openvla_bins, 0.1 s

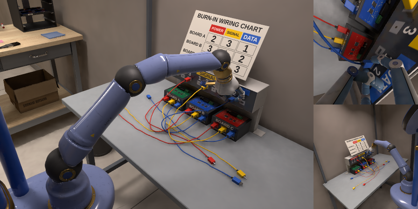R 310 -22 1071, 37 52 77, 65 -74 18, 33, tips 0 28 103, 20 11 146, -20 12 146. Base. Camera 1569, 3 -85 -53

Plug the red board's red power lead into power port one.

127 127 127 128 128 128 59 128 128 128 128 128 128 128 128 128 128 128 128
